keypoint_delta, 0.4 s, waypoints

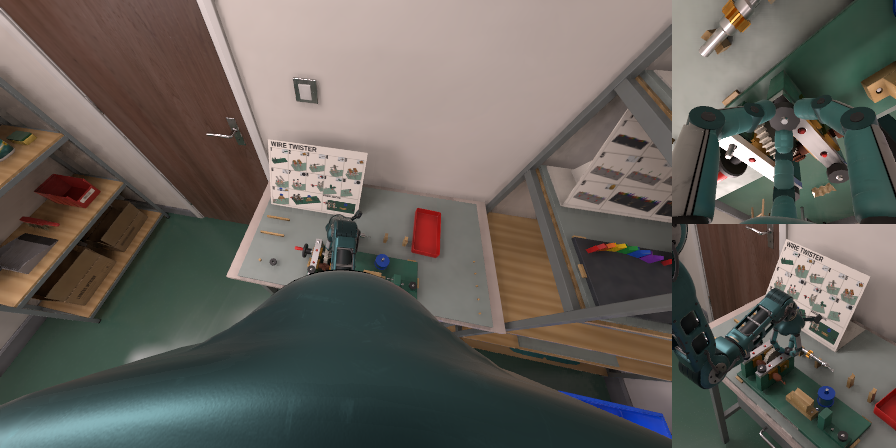R 11 788 364, 0 100 0, 19 0 -98, 22, tips 0 -18 151, 17 10 151, -17 10 152. Base. Camera 912, 0 87 50, 100 0 0

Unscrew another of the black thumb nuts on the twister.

R499499500480501482523500517t500527483i464479470m538478467 B500500500
